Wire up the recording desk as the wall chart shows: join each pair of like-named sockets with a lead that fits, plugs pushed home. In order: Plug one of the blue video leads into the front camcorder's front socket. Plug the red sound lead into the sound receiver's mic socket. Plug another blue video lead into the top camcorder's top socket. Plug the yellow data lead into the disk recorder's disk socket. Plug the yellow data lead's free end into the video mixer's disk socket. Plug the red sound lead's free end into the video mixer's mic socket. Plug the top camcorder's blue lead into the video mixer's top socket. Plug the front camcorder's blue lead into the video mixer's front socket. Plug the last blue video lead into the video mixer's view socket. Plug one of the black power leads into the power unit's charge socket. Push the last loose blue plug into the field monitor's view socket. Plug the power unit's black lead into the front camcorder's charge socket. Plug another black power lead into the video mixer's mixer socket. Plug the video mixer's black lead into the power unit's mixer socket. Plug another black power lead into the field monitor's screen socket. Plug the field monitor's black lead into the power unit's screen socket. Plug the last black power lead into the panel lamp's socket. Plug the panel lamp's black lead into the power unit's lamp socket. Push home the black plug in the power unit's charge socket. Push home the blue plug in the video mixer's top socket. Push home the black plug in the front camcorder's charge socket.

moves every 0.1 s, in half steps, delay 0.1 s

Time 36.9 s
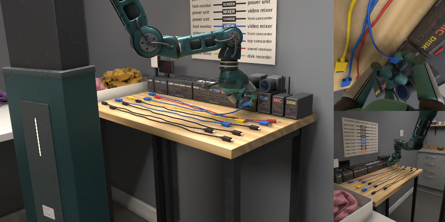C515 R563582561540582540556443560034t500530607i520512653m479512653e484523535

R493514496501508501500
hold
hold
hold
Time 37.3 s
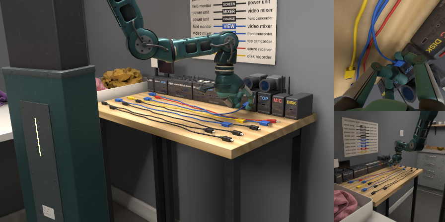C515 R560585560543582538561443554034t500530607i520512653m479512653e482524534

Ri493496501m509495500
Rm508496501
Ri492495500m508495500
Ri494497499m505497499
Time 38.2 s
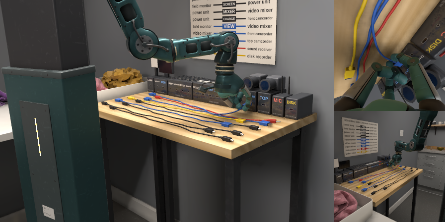C515 R561585560543582538561443554019t500529607i511506653m489506653e482524534

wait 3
R503498500t500500501
R507496498
R509498502
R507498504t500500501
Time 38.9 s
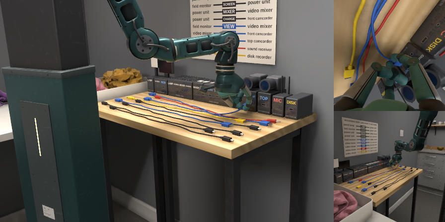C515 R561584560543582538561443554019t500530606i511506653m489506653e483524534

R504494504t500499498
R504490504t500499497
R506490505
R509492508
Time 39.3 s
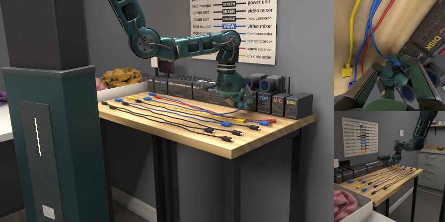C515 R562583560543582538561443554018t500529604i511506653m490506652e484524534

R512490511
R515490513t500500501
R516492515t500501502m499501502
R518494513
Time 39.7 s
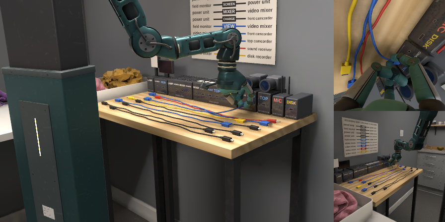C515 R562582560542582538562443555018t500529603i510506652m490506652e485523535

hold
R512496511
hold
hold
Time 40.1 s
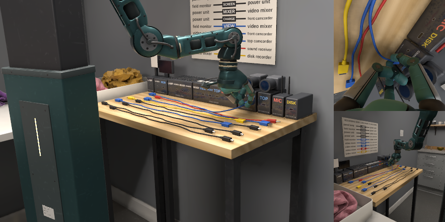C515 R563582561542583538562444555018t500529605i510506652m490506653e486523535

R503498503
R496498496
R485488487500502497500t500499499m499501499
R477476477500508500500
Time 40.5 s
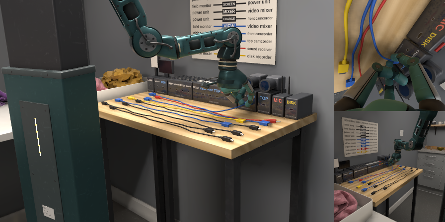C515 R563581561543582538561443554019t500530605i511506653m490506654e485523535

R481472470500524500500t500500501
R494474468500538500500
R508484470500548500500t500501502
R520492475500552500500t500500501
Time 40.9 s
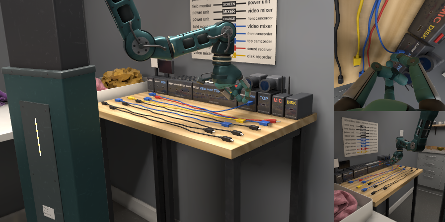C515 R560577556547582533567442547019t500529605i511506653m489506652e480525533

R526496477500554500500t500499498
R526496477500554500500t500499497
R526496477500554500500
R524500479500554500500
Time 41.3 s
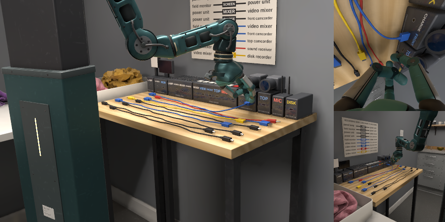C515 R565575549557582510580442514019t500529604i511506653m489506652e482524534

R527502479500556500500
R528504477500554500500t500500501
R531506477500550500500
R528510477500546500500t500501502
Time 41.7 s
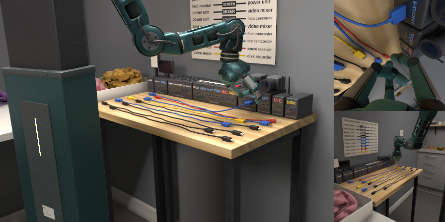C515 R570575544556582489581442486019t500529603i511506653m489506652e488522535

R522518482501538499500t500501503
R516522488501530499500t500501502
R508524494500518500500t500499498
R503522500500508500500t500499497
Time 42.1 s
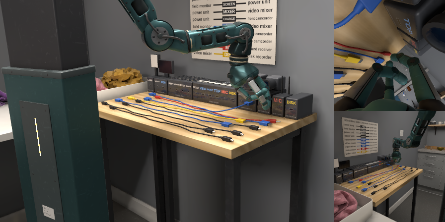C515 R575579539550582471571442460019t500530607i511506653m489506652e494518536

R499514501
hold
R500500500
Rt500500501
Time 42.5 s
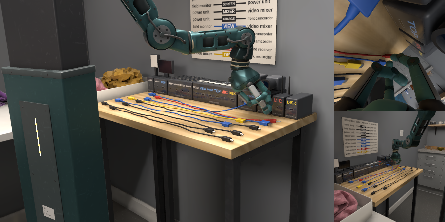C515 R576582539549582469569442457019t500529604i511506653m489506652e495518536

Ri505503500m495503501
Rt500501502
Rt500501502m496502500
hold
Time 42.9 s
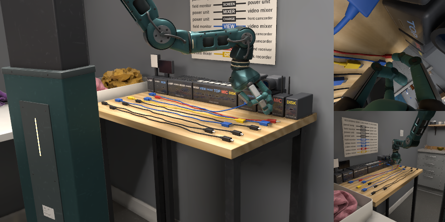C515 R576582539549582470569442457025t500529605i514508653m485508653e495518536

Rt500499498
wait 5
Rt500501501
Rt500501502
Rt500501502
R501500499t500500502
R504498490500496500500t500500501
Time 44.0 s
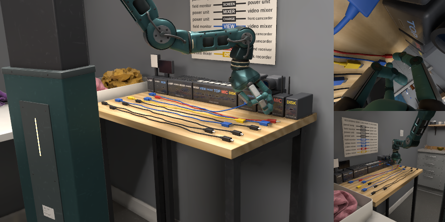C515 R576582539549582470569442457026t500529605i516509653m485509652e495518536

R509498481500492500500
R510502480501490501500
R510504482501492501500
R506508490500494500500
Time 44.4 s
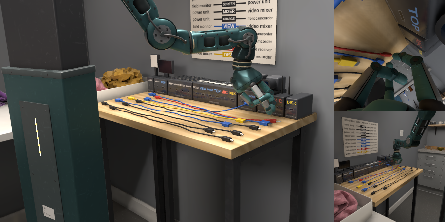C515 R577582536550582472572443460027t500530607i516509653m485509652e496517535

R503512497
R500516500
R500520500
R500520500
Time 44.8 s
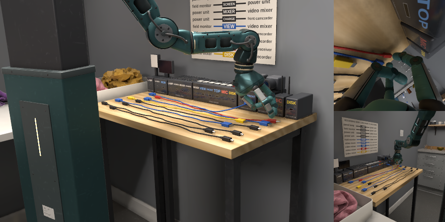C515 R578584535551582474573443462027t500530607i516509653m485509652e497517534

R497516500
R493510502
R486506504
R489502504
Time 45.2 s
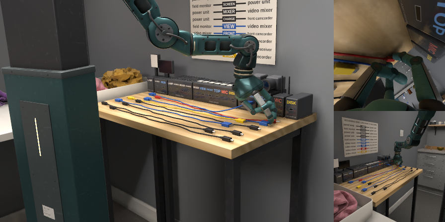C515 R578587535551582473573443462027t500529607i516509653m485509652e497517534

hold
hold
hold
Ri493496500m506496500
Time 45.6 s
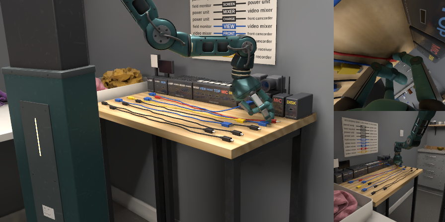C515 R576588535551582474573443462027t500530607i516509653m485509652e496518534

hold
Ri492495499
Ri491495498m505497500
Ri489494497m508496499
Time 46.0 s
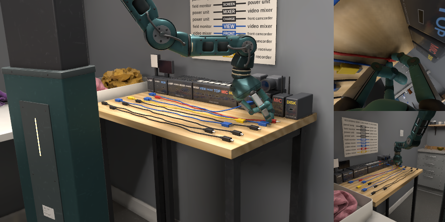C515 R576588535551582474573443462022t500529607i513507654m488507653e496518534

Ri488493495m510494497
Ri486492492m513493494
Ri487493493m514492492
Rt500500499i488493493m513493493
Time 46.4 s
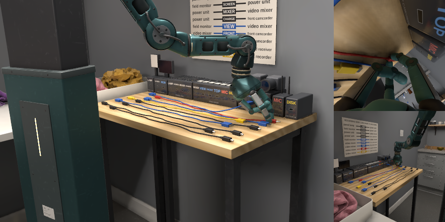C515 R576587535551582474572442462020t500529607i511507655m489506655e496518534

Rt500500498m512493493
Ri489494493m511494493
Rm510494494
R499500499
R499486499
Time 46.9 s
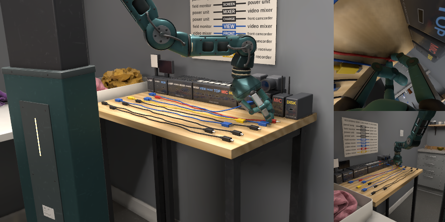C515 R576587535551582473572442462020t500529605i512507654m489506654e496518534

R501470499500494500500
R500464497500478500500
R497468495501464501500
R497472492500452503500
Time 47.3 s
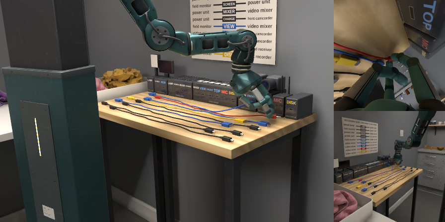C515 R577583535552582475574443465020t500529605i512507654m489506654e494519534

R495472493500444503500
R490476494500442503500
R484484497500442503500
R483496498499442501500
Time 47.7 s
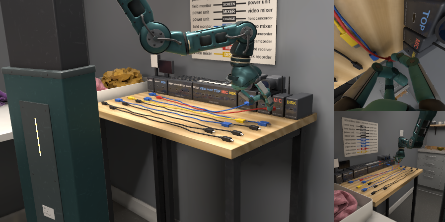C515 R575577534556583496583444493020t500529605i512507654m489506654e492520530

R487506502499444501500
R500510506499444501500
R513510509499448501500
R519510509499454501500
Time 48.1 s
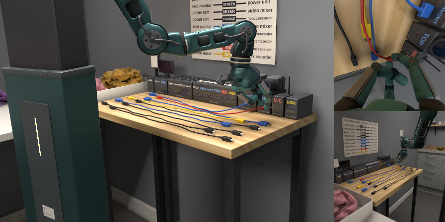C515 R573577535550584521577445532020t500529605i512507654m489506654e491520528

R518508510499462501500
R516508512499476501500
R516508515500488500500
R515504513500494500500
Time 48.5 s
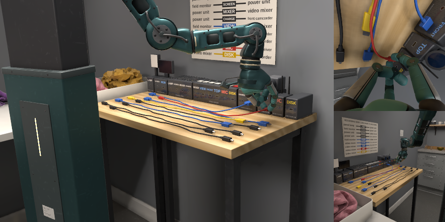C515 R576579538542585533566447552020t500529605i512507654m489506654e498517528

R513500509
hold
R501500501
hold
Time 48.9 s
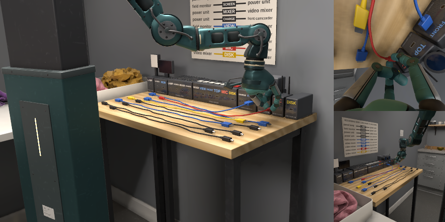C515 R579580540541585535565447554020t500529605i512507654m489506654e501515529

hold
R501500501503494497500
R504502504505488494500
R506502505504490496500
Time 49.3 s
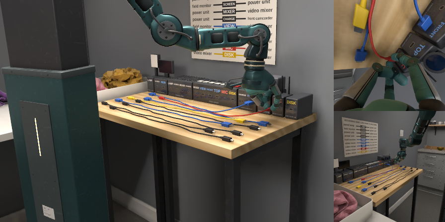C515 R579580540541583537562445555020t500529605i512507654m489506654e501515528

R506500505
hold
hold
hold
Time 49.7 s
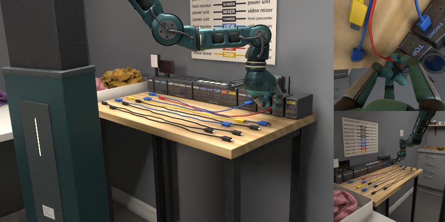C515 R580580541541582539560443557020t500529605i512507654m489506654e501514528

R501500501
R504502504500502500500
R506502505
R507500507
R507500507
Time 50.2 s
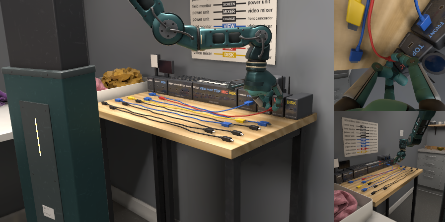C515 R581580542541583539560444556020t500529605i512507654m489506654e502514529

R507498507
R506500505
hold
R502500504
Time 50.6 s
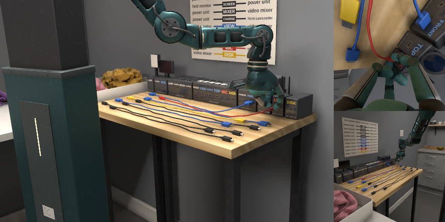C515 R582580543541583539561444556020t500529605i511507654m489506654e504513529

hold
hold
Rt500500501i502501500m496503500
Rt500500502i504502500m493504500
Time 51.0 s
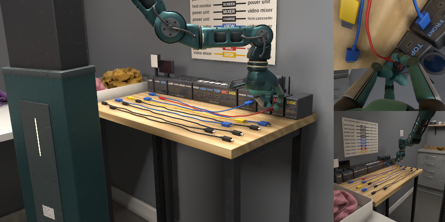C515 R582580543541583539561444556020t500529605i512507654m489506654e504513529

Ri505503500
Rt500499498m494504500
Ri501500500m499500500
Ri499500499m502499499
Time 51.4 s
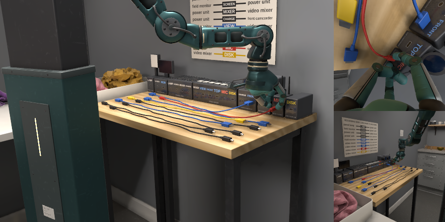C515 R582580543541582539560443556028t500529606i516509654m483510654e504513529

hold
hold
Rt500500501
Rt500501501
Rt500501502
